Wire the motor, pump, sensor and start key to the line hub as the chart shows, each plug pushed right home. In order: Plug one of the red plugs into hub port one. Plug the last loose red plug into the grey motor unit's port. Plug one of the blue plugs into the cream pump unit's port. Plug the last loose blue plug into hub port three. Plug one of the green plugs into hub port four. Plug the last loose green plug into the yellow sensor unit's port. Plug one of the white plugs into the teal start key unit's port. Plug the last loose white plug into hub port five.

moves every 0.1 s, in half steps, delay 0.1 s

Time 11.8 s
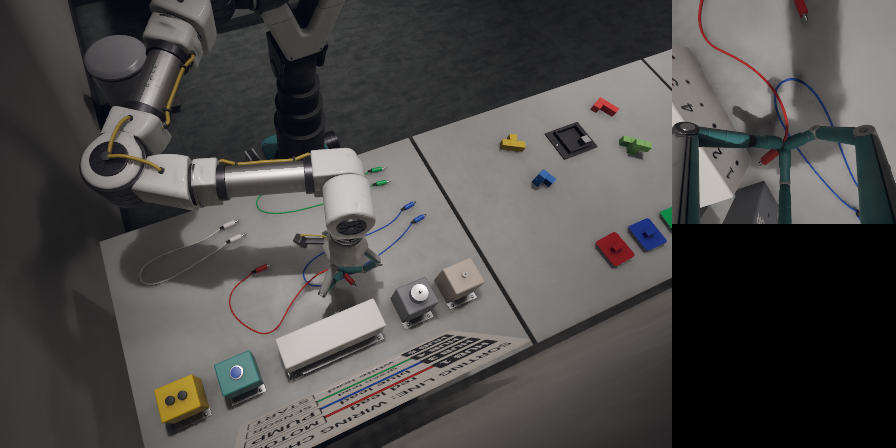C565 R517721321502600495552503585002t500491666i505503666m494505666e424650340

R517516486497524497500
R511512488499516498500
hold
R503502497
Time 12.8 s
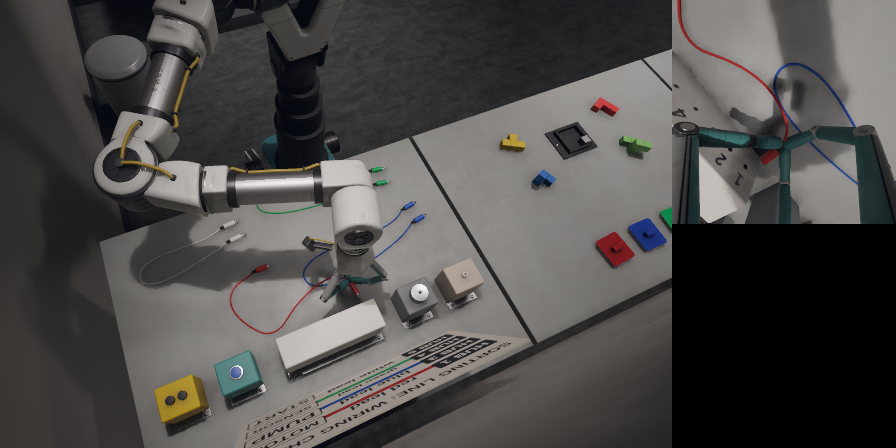C565 R520725318503600494564503577001t500491666i505503666m494505666e428652340

R508496488503522500500
R510496487503522500500
R510496487503520500500
R510496487
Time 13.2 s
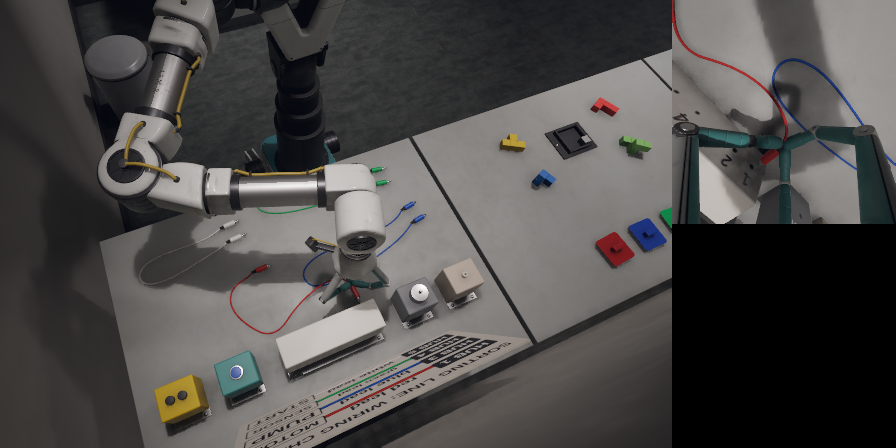C565 R521725316502600495572502570001t500491666i505503666m494505666e430653340

R508496488
hold
R503498497
R502498499
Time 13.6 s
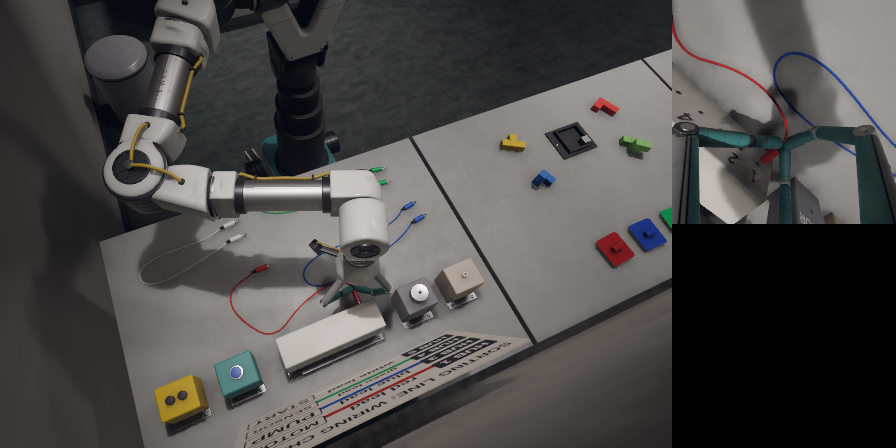C565 R522724314502600496575501566001t500491666i505503666m494505666e432653339

hold
Rt500509495i490494494m509493494
Rt500510495i489493493m510493493
Rt500512493i487492491m512491491
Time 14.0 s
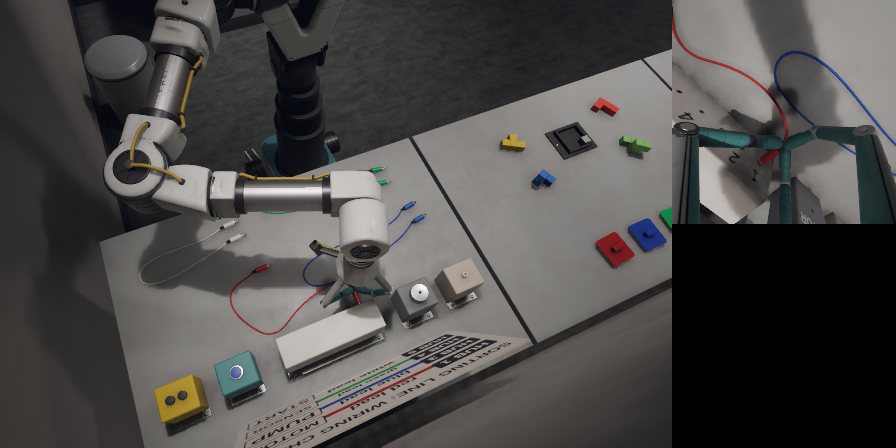C565 R522725314502600496575501566001t500492666i505503666m494505666e432653339

R502496499496496498500
R503496497492490496500i487492491
R503496495486484496500m511491492
R504498492483480496500e484496503
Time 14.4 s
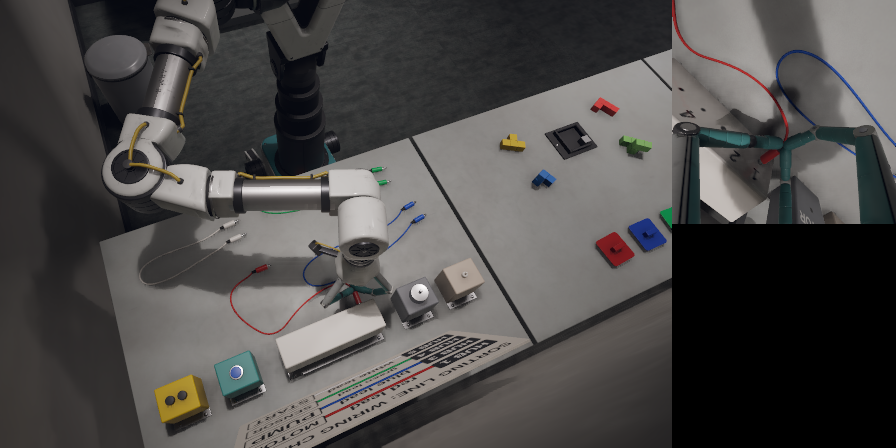C565 R523724313503600493573502568000t500492666i504503666m496505665e431653340

R505498488483478496500
R507496486485478497500
R507496486487482497500
R508496485490488498500
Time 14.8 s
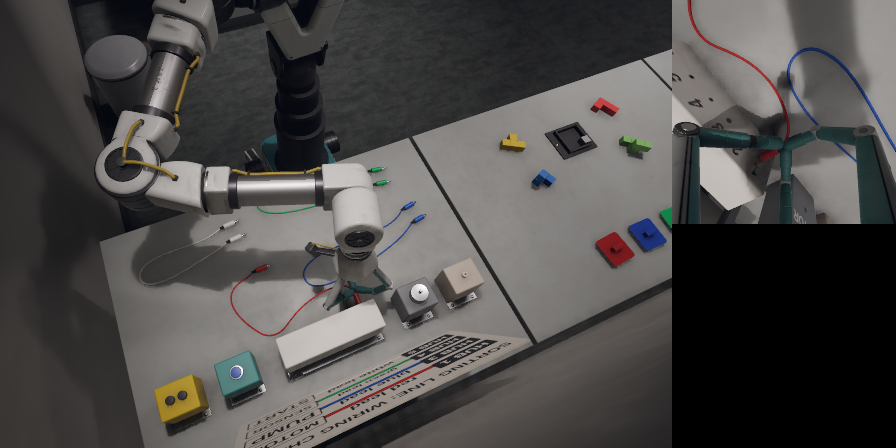C565 R523724312506599486565507575000t500492666i504504666m496505665e429652340

R508498488494492499500
hold
R506496492
hold
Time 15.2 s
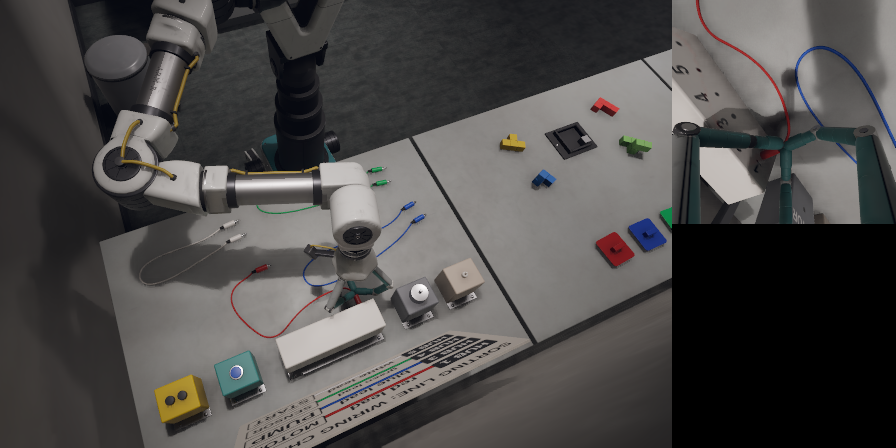C565 R523725310508598482562509578000t500493665i504504666m496505665e428653340

hold
R505496496
R503496500
R501496504
R501496507
R500496510
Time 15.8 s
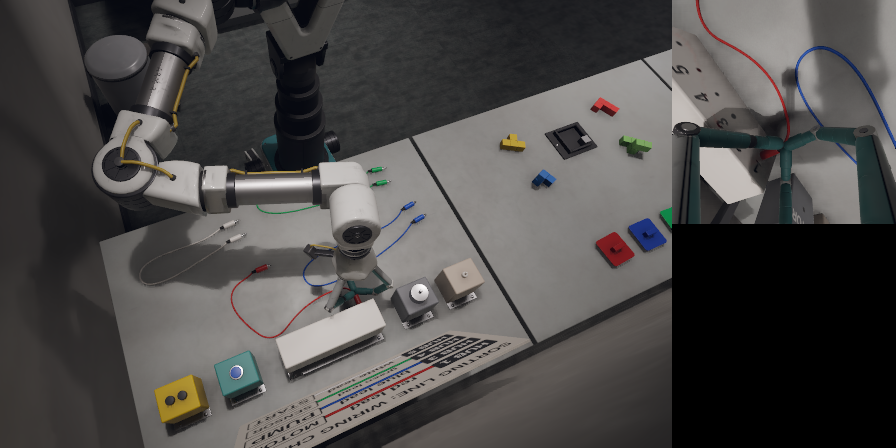C565 R523724310508598482562509578000t500492665i504504666m496505665e427653340

hold
hold
hold
R501496507
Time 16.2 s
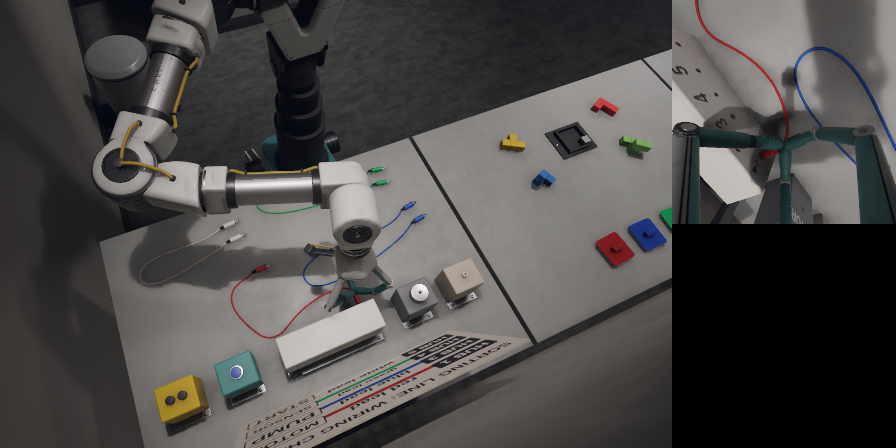C565 R523724311508598483562509578000t500492666i504503666m496504665e427653340

Rt500507496i492495495m507494495
Rt500500499i501500499m498499499
Rt500494502i508504502m493502502
Rt500494502i510504502m492503502
Rt500495502i510504502m493503503
Ri503501501m497501501
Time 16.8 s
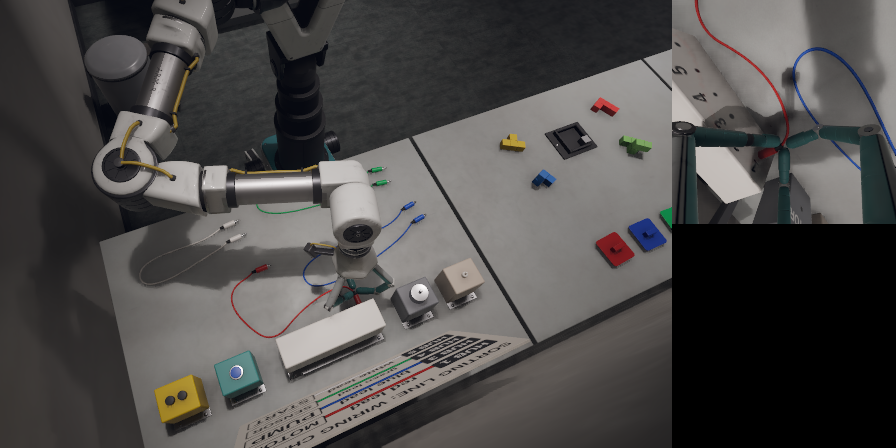C565 R523724311508598483562509578012t500487667i510506667m490506667e427653340

Rt500500499
Rt500501500i499499500m501500500
Rt500501500
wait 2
R498488507t500498500i502501500m498501500
R496476511500498500500
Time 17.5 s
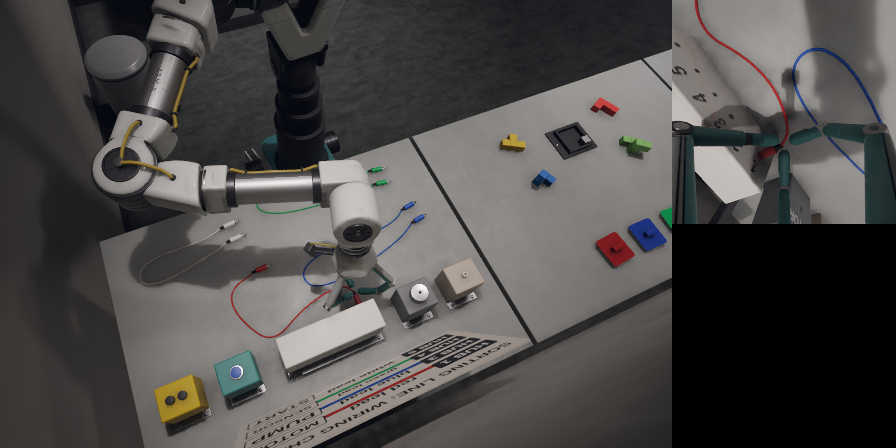C565 R523724311508598483562509578016t500486668i513507668m488507668e427653340

R488460523500488503500t500498500
R476450533502474506500
R444458533503456510500
R412472526506442513500
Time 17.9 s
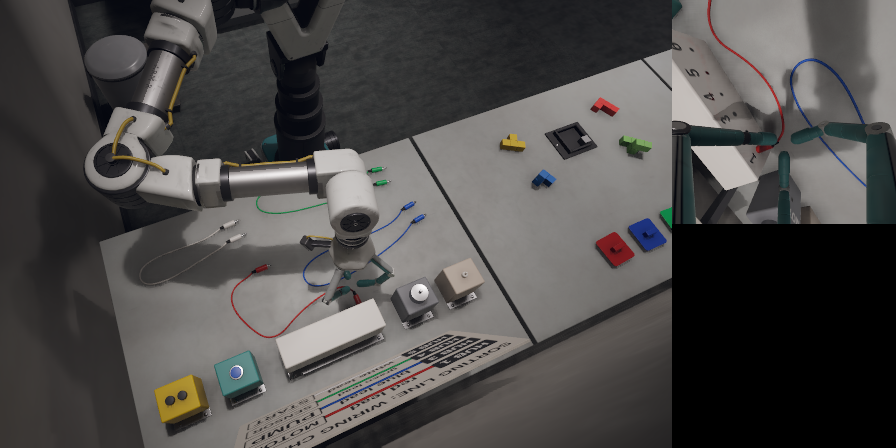C565 R521719315507598483555510583021t500483668i515508668m486508668e425650340

R383490516506432513500
R367500509507428515500
R359506505507426515500
R356510505509426514500e387480552
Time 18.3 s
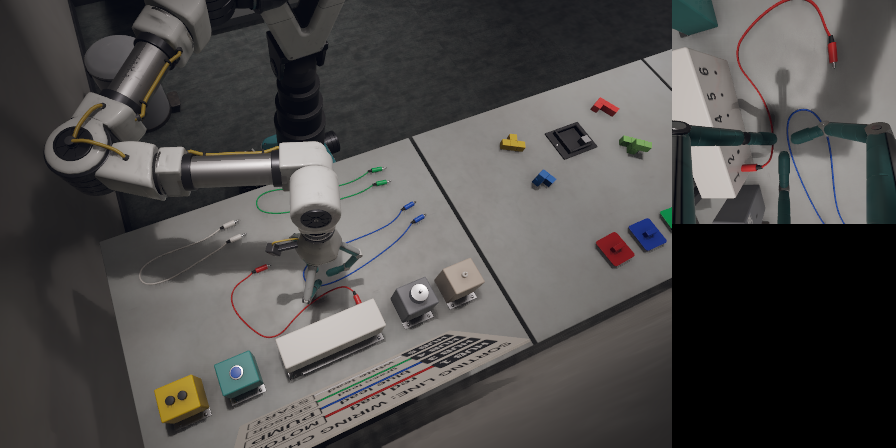C565 R503717317505599489522510597021t500483668i515508668m486508668e411647344

R358514504507426512500e389478558
R362520505509426511500
R375526505508430509500
R390532505509436508500
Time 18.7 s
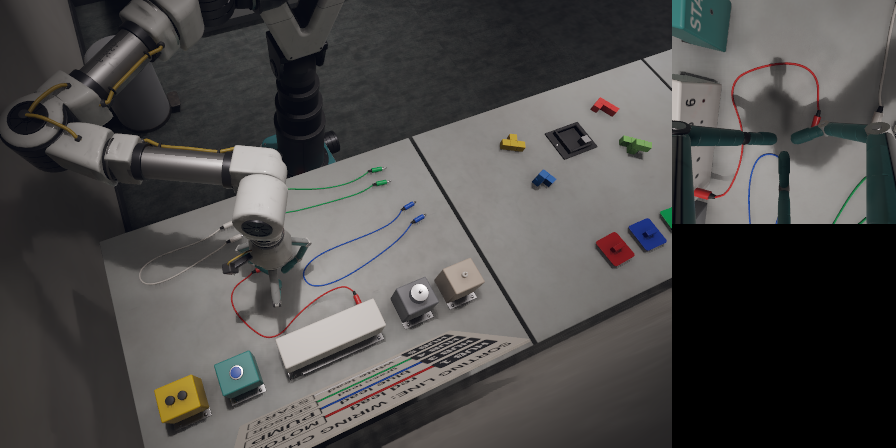C565 R480720318502600494481506598021t500483668i515508668m486508668e394644353

R409534503508446506500
R427534503507456505500
R449526501504468502500
R466520502501478502500
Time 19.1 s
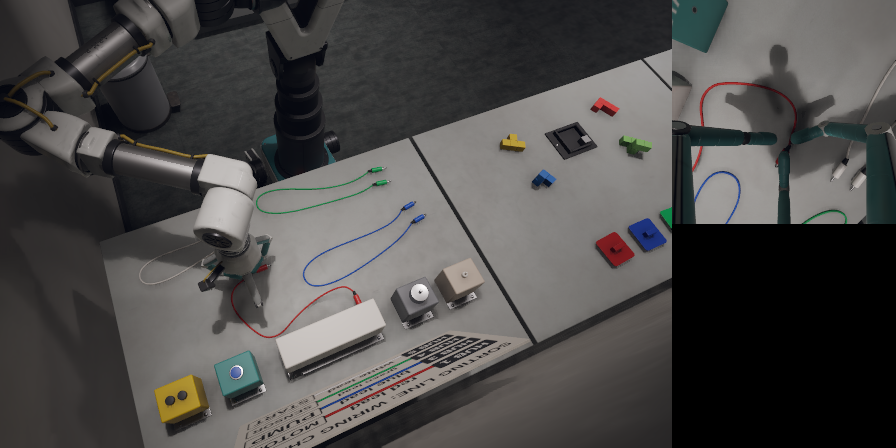C565 R465726319500600499454501589021t500483668i515508668m486508668e384643360

R481510503501488502500
hold
hold
hold
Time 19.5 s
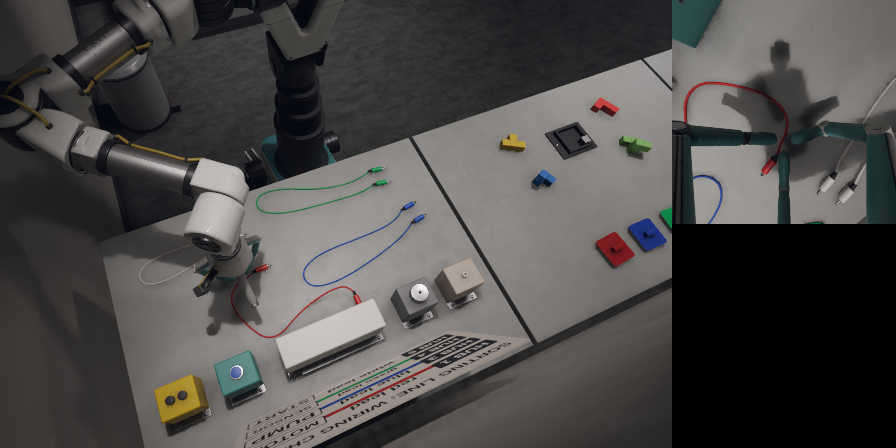C565 R462728319500600500447500585021t500483668i515508668m486508668e382643362

hold
R508500509
R517504517
R529514528
R535522533
R529526528
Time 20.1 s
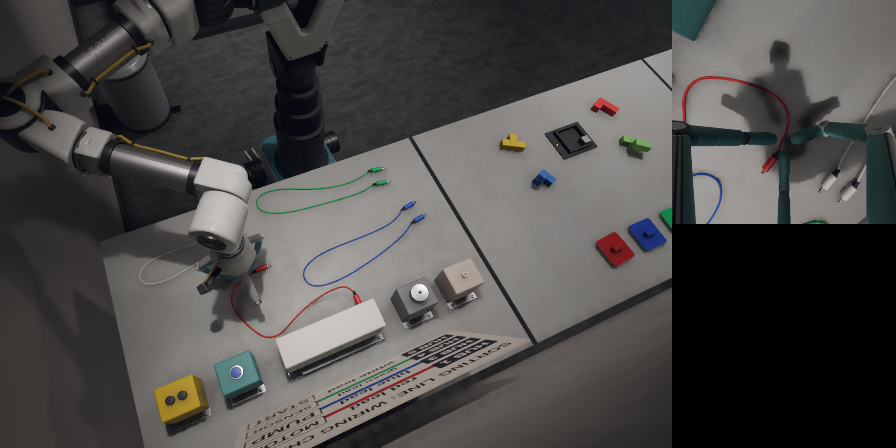C565 R464729321500600500447500585021t500483668i515508668m486508668e382644361

R518524519
R509514511
hold
Ri500500499
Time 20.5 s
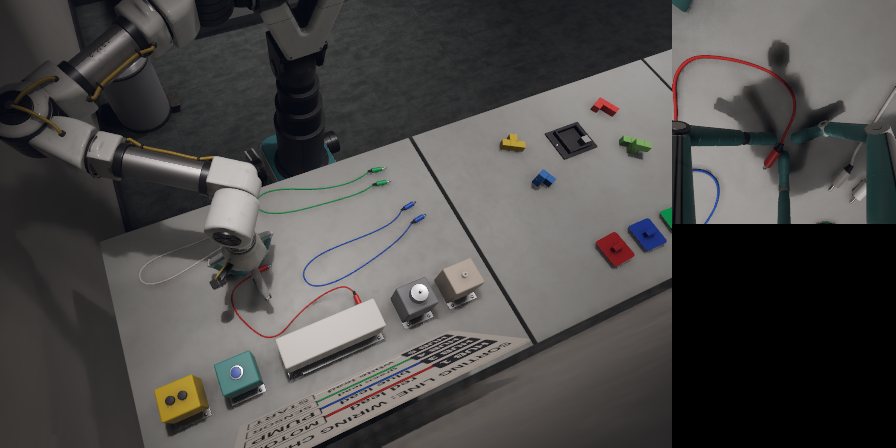C565 R467733324500600500447500585020t500484667i515508668m486508668e384646360

R501502504t500502500i497499499m503498499
Rt500504501i495498500m505497500
Rt500504501
Rt500504501i496498500m504497500
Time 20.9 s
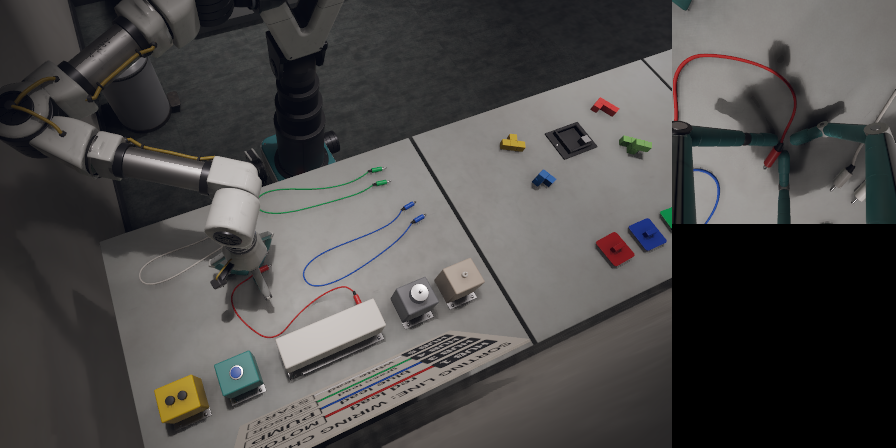C565 R468733324500600500447500585017t500485667i513508667m487507668e384646360

Rt500499501i496497500m499500500
Rt500498500i496497500
Ri496497500
Ri496498500
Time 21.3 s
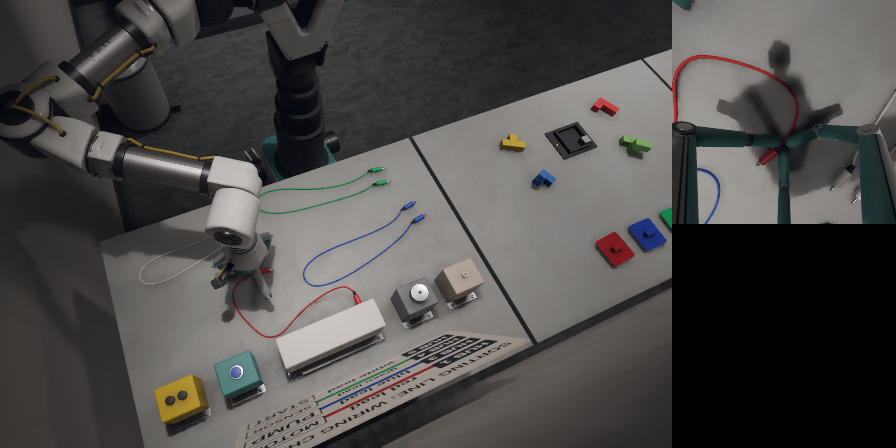C565 R468733324500600500447500585008t500488667i507504668m490506668e384646360

Ri496498500
Ri496498500
Ri496498500
Rt500501500i498499499m502499499
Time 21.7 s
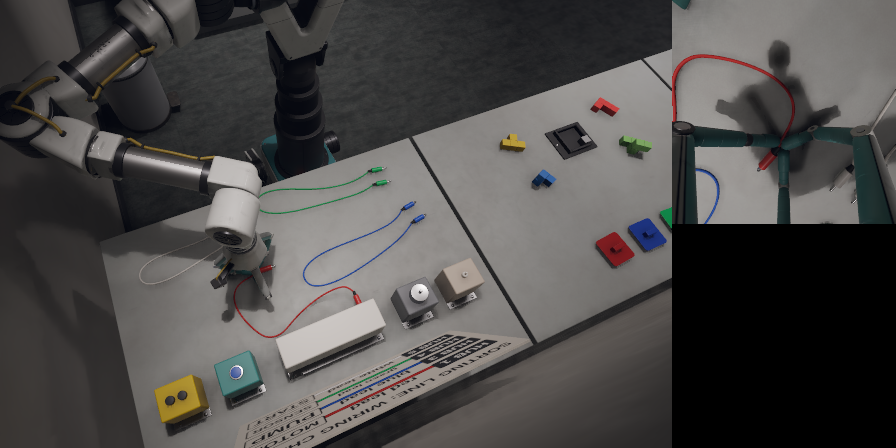C565 R468733324500600500447500585005t500488666i503501667m489506667e384646360

Rt500506497i493496495m508496495
Rt500511494i489493491m514492492
Rt500512493i487492490m514492491
Rm513493493
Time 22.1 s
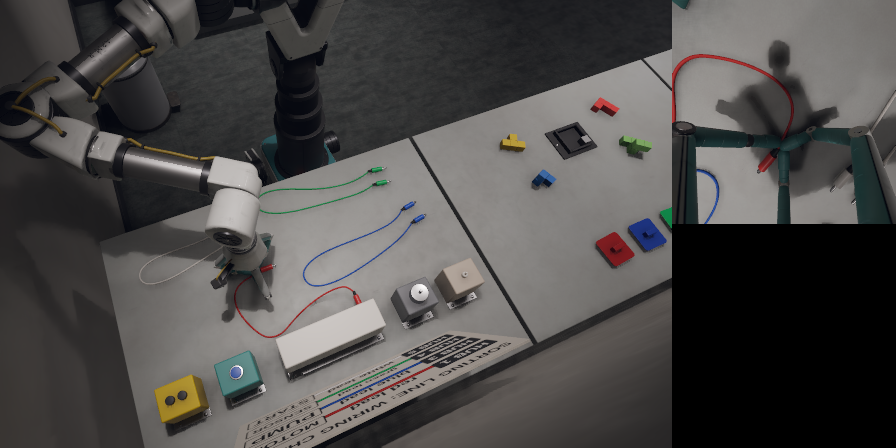C565 R468733324500600500447500585000t500490665i501500666m493504665e384646360

Ri486492491
R500498503
hold
hold
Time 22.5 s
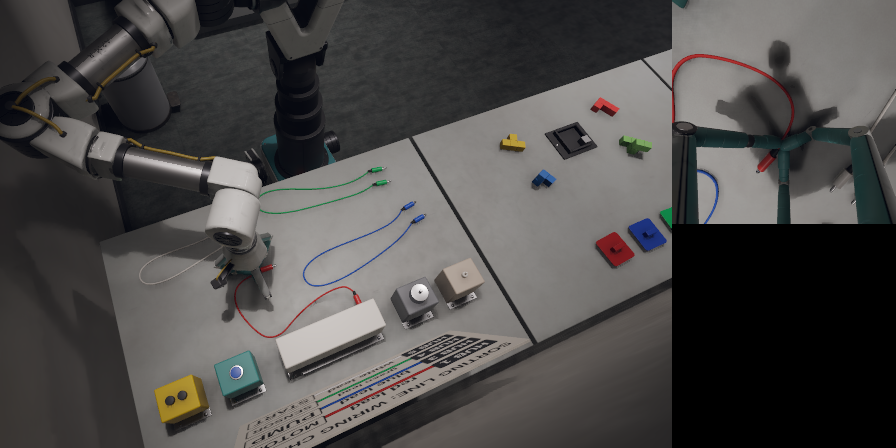C565 R468733324500600500447500585000t500490665i501500666m494503665e384646360

hold
hold
hold
hold
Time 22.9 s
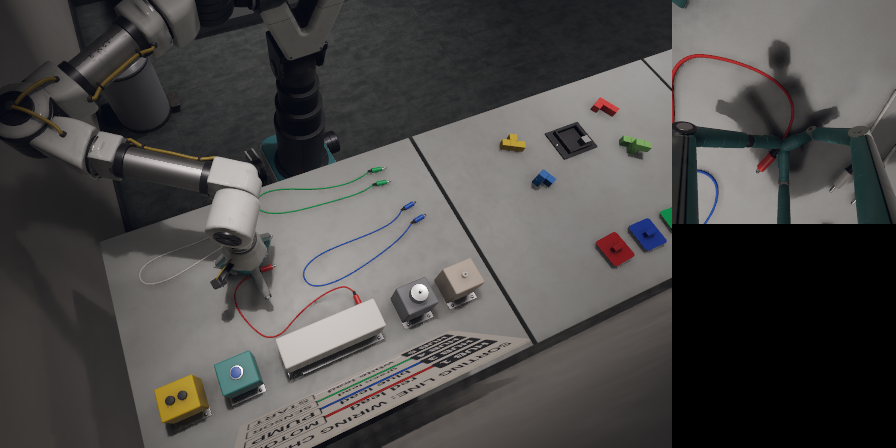C565 R468733324500600500447500585000t500490665i501500666m494503665e384646360

hold
Ri487492492m512493493
Rt500506497i494497495m507496496
Rt500498501i506503500m498501500
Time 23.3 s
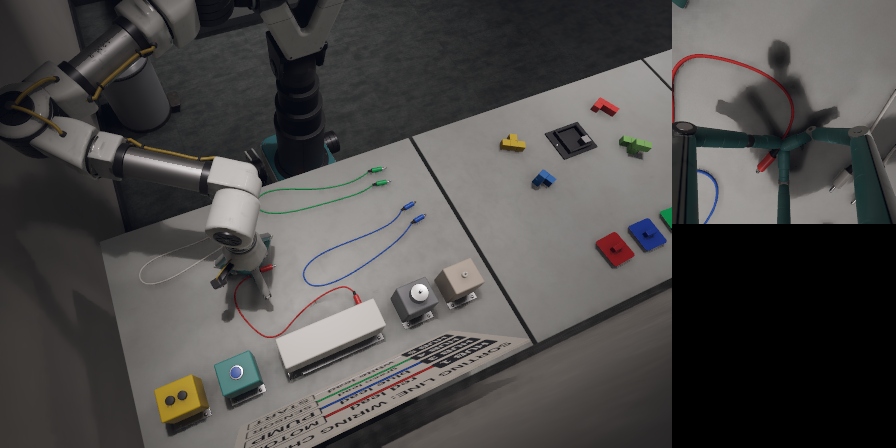C565 R468733324500600500447500585000t500490665i501500666m494503665e384646360

Rt500494502i513508501m492505502
Rt500493503i515508502
Rt500492503
Rt500494503i503502501m497501501
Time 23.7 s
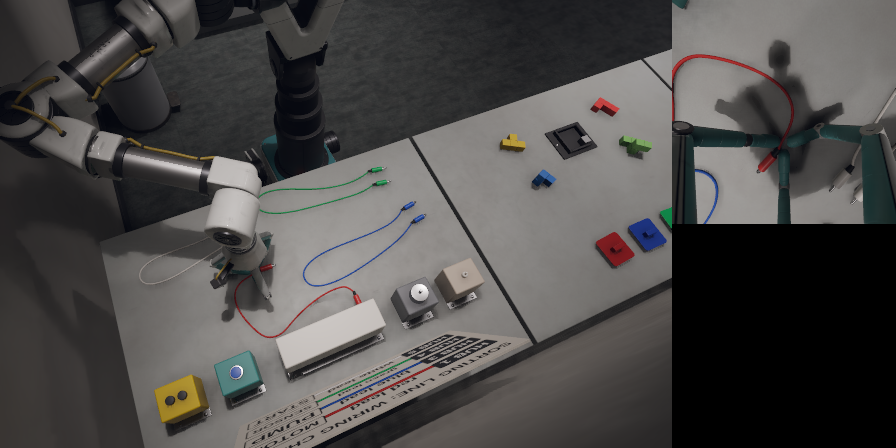C565 R467733324500600500447500585015t500486666i512507667m488507667e384646360

Rt500495502
Rt500495502m499500500
hold
Rt500496503
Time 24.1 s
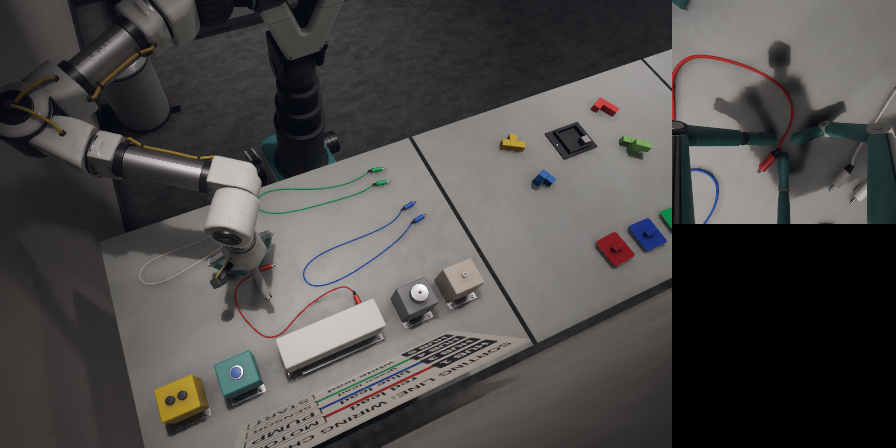C565 R467733324500600500447500585022t500482667i515509668m485508667e384646360

Rt500498501i499499499m501500499
Rt500502499i496498498m504498498
Rt500505497i493496496m507496496
Rt500505498
R501496504t500499502i503502502m497502502
R501486504
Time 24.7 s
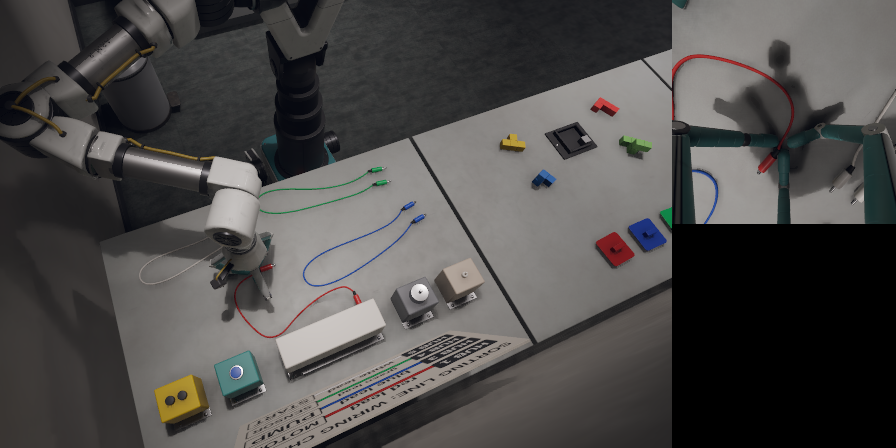C565 R467733324500600500447500585010t500486664i509505664m491505664e384646360

R500476500498498501500t500496503i505503503m495503503
R494470492498492501500
R490468485500488500500
R489474483500486500500
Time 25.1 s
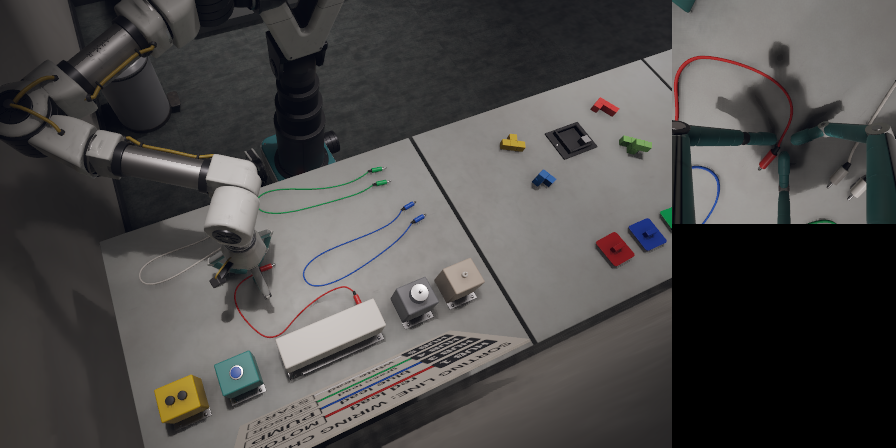C565 R467731324499600500446500584020t500483668i514508667m486508667e384645360

R491484486500488500500
R495492494
hold
hold
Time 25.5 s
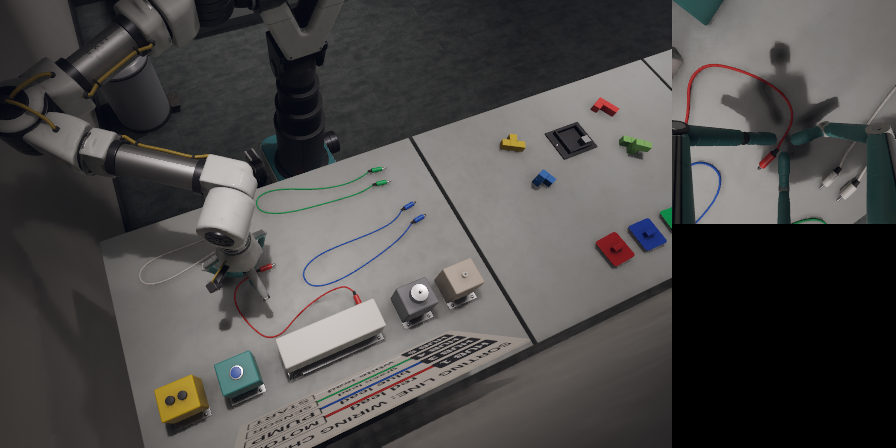C565 R466728321500600500441500581021t500483668i514509667m486508667e383644361

hold
R506500508
R514504514
R525514524500498500500
R531522529
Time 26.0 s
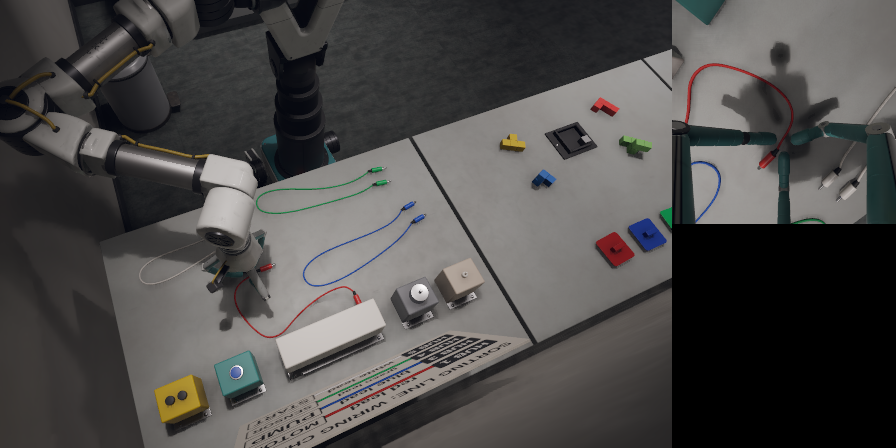C565 R466728322500600500440500580021t500483668i514509667m486508667e384644360

R526526525e511504491
R517522517e506504495
R508514506
hold
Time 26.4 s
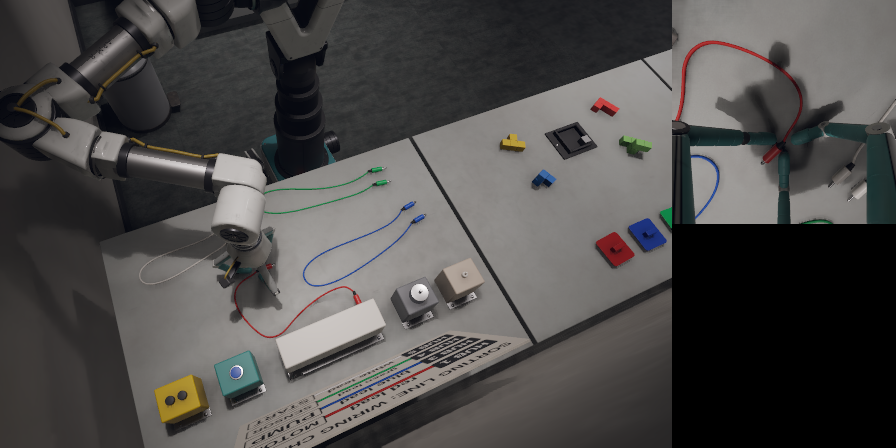C565 R470732325499600500440500580021t500483668i514509667m486508667e386645359

hold
Rt500502501i498498500m502499500
Rt500504501i496497500m504498500
hold
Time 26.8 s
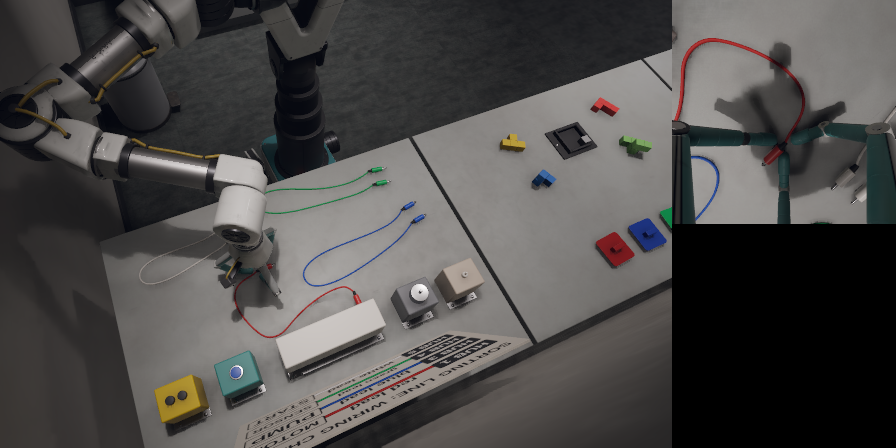C565 R470733325500600499440500580019t500484667i514508667m486508667e386646359

Rt500504501i496498500m504498500
Rt500499501i496498500m499500500
Ri495498500
Rt500501500i499500499m501499499
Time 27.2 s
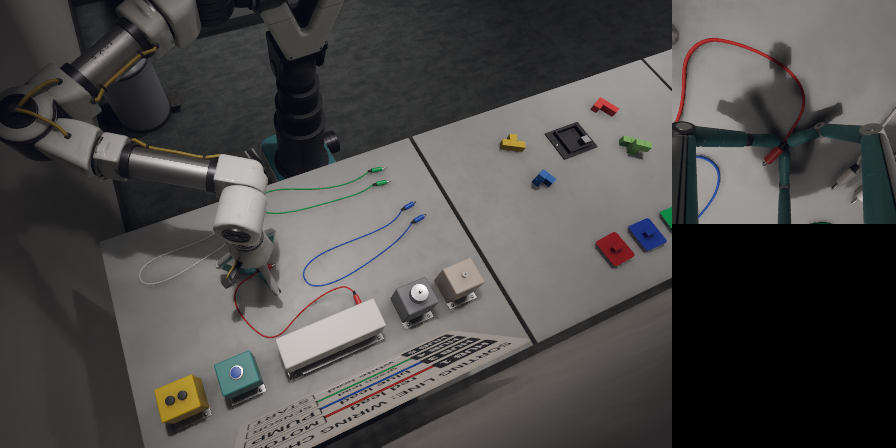C565 R471733325500600499440500580012t500488667i510505668m489507668e386646359

Rt500505497i496497496m507496496
Rt500510495i491494493m513492493
Rt500512493i487492491m515491491
Rt500509496i491494495m509494495
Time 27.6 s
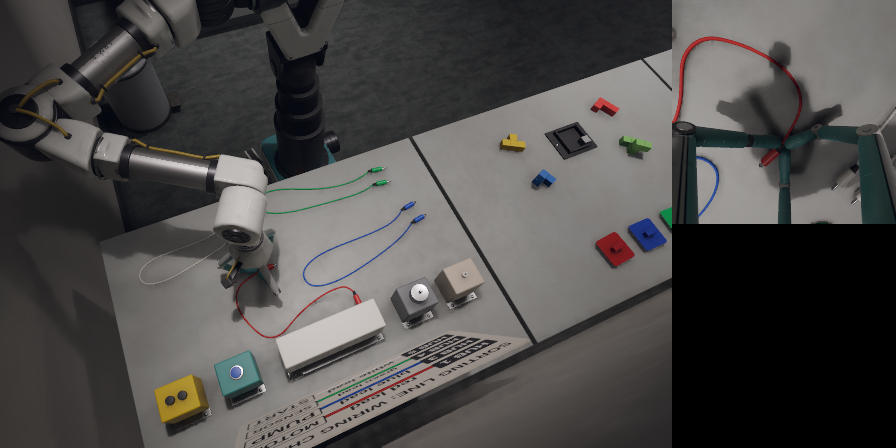C565 R470733325500600500440500580003t500491665i505503665m494505665e386646359

Rt500507497i493496496m505495497
hold
Rt500507497m505494497
hold
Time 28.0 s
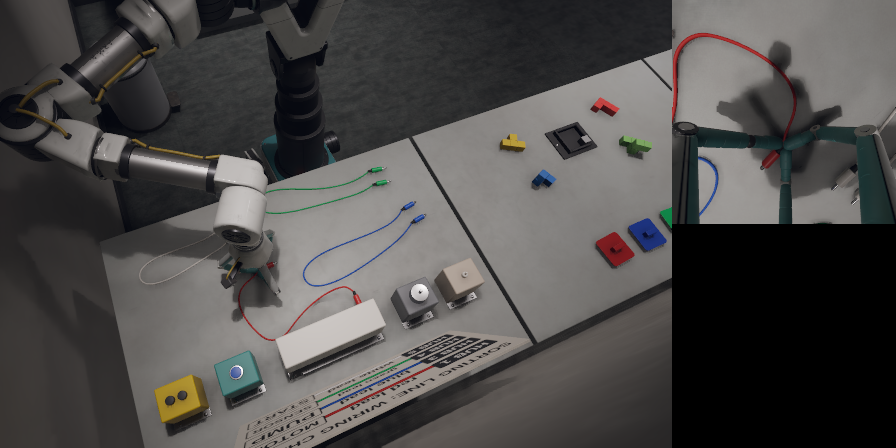C565 R470733325500600500440500580001t500491665i505503665m496505664e386646359

R500496503
R501486504
R505472503500502500500
R522454505499510498500
R540442508499522498500
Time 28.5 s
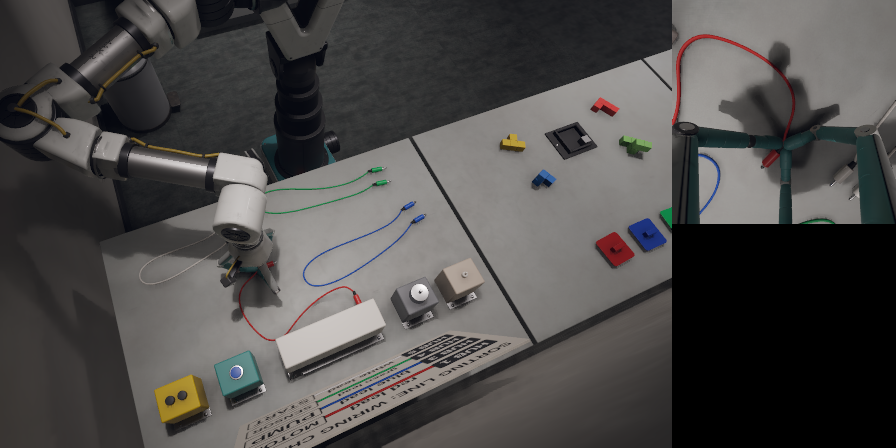C565 R471731325500600500440500580001t500491665i505503665m496505665e386645359

R563438510497536500500
R578440513497544500500
R591452513497550500500
R601464515499550498500
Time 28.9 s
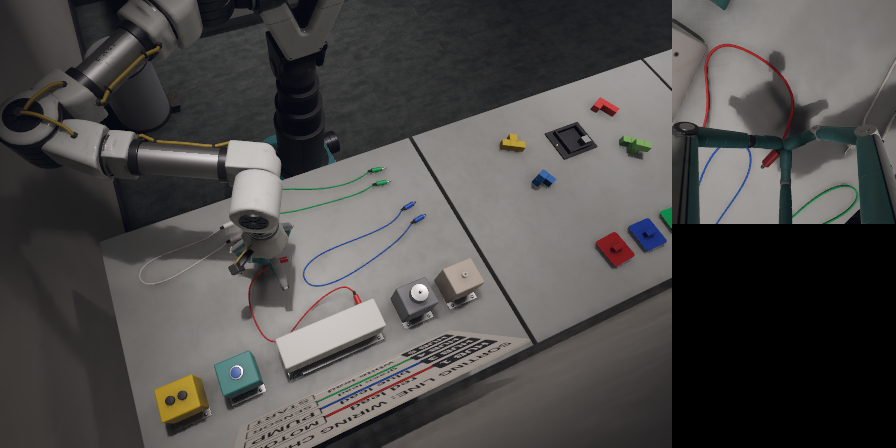C565 R480722326500600498456501590001t500491665i505503665m496505665e391644355

R606478516499552498500e585502453
R611488517499552498500
R612494519497552497500
R613498518497552497500
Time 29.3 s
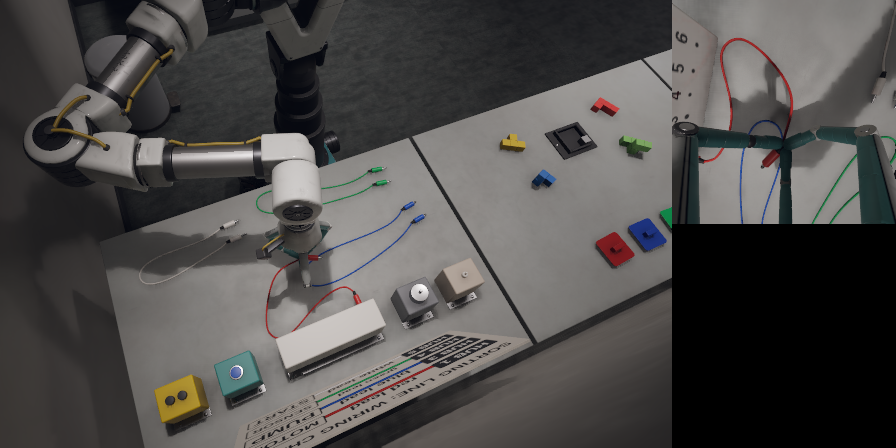C565 R497719328500600498483502599001t500491665i505503665m496505665e404645347

R613498518497552497500
R613500518499552496500
R613500518498552494500
R612500516498552494500e601510481
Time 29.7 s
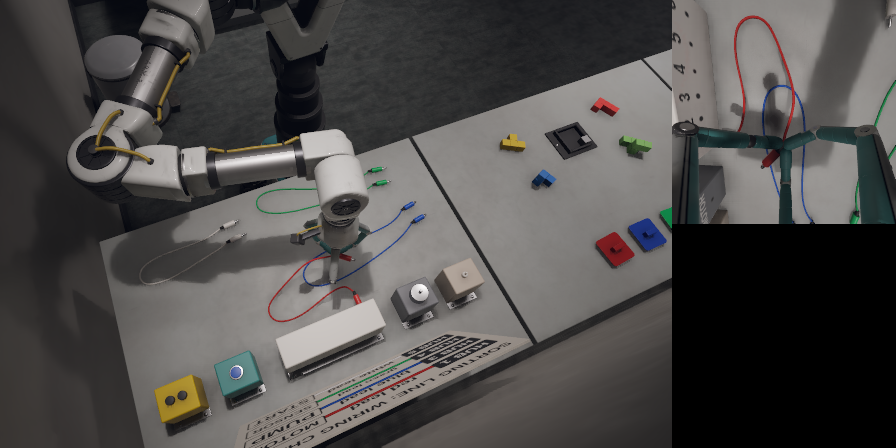C565 R515719331501600497511503599001t500491665i505503665m496505665e420647341

R612500516496552495500
R611502515497552497500
R604506510499552496500
R596510503499548496500
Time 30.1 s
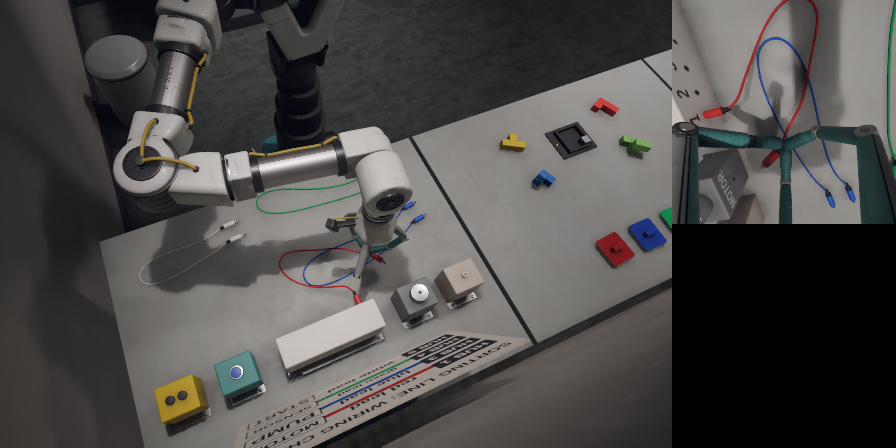C565 R532720332502600495539504592001t500492665i505503665m496505665e437649338

R576516492499544496500
R554522484497536497500
R533522480497526497500
R517518483497518497500
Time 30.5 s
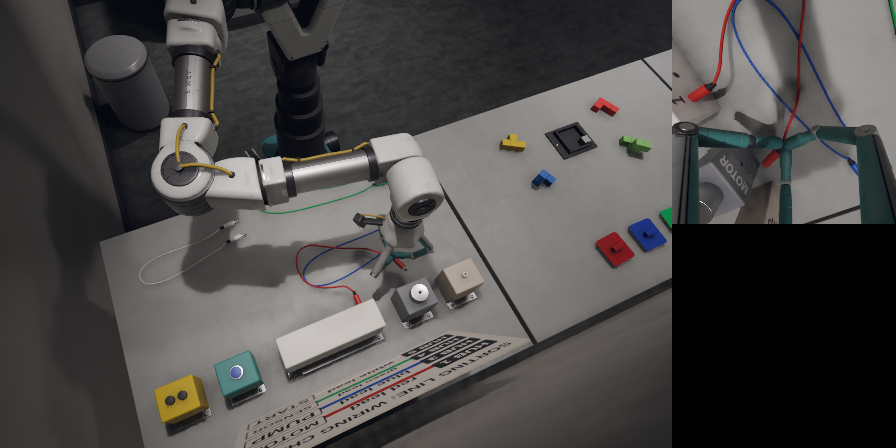C565 R544723331502600494560503580001t500492665i505503665m496505665e450651338

R510510490
hold
hold
hold
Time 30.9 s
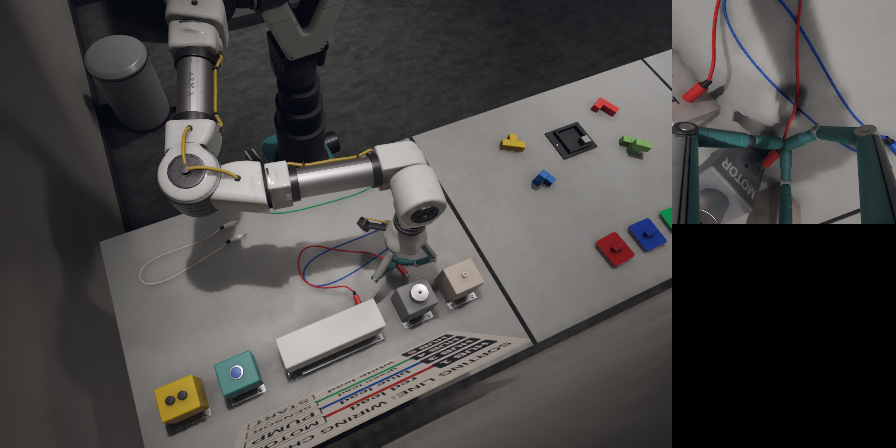C565 R546725329503600494564503577001t500492665i505503665m496505665e452653339

hold
R500498500500504500500
R500498497499508498500
R501500492497516497500
R500500487495520497500
R501502486495522497500
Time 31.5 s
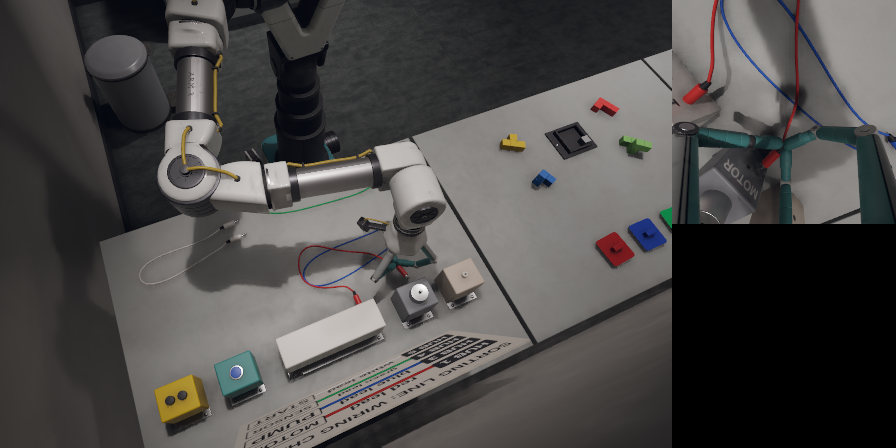C565 R546725328503600493567503574001t500492665i505503665m496505665e451653339

R503500485495518497500
R506500485497512497500
R507498486
hold
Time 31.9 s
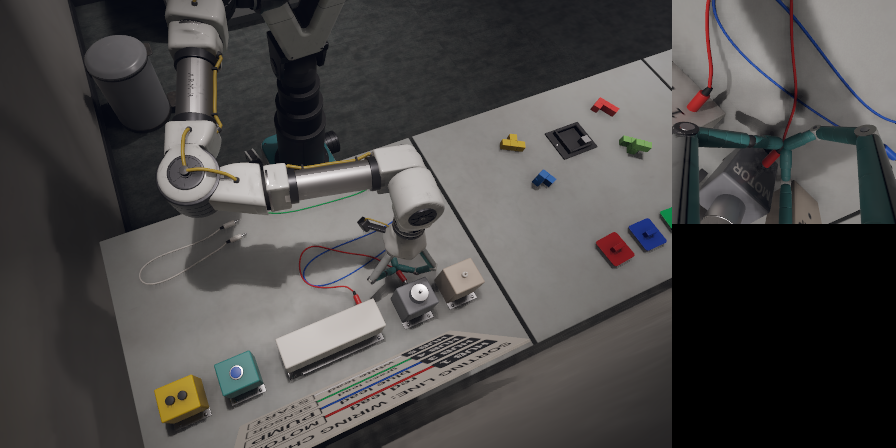C565 R546725325504599490574503567001t500491665i505503665m496505665e451654339

R503498497
Rt500508496i491495495m507494496
Rt500510495i490494494m508493495
Rt500511494i488493493m509492494
